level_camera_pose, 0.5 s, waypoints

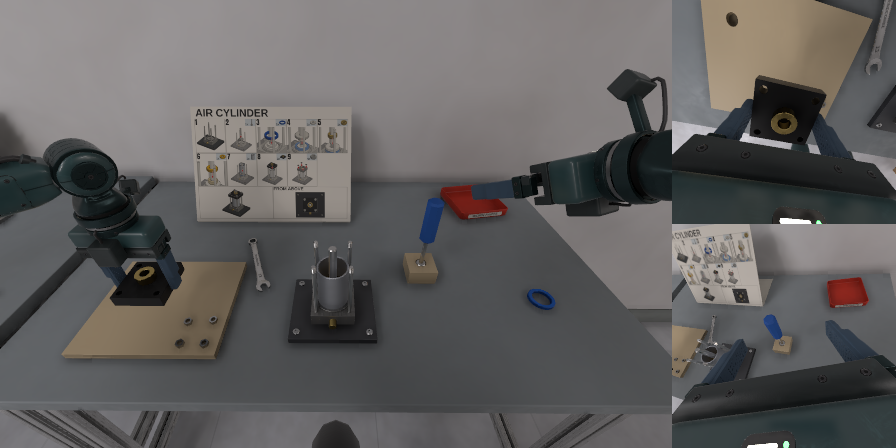R 257 215 368, -28 57 77, 94 0 34, 110. L -316 378 330, 0 100 0, 100 0 -1, 80. Base. Head 0 38. Camera 494, 0 62 79, 100 0 0
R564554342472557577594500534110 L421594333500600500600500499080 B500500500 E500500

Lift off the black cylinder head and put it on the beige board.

L403609331500600500600500499070 E501499
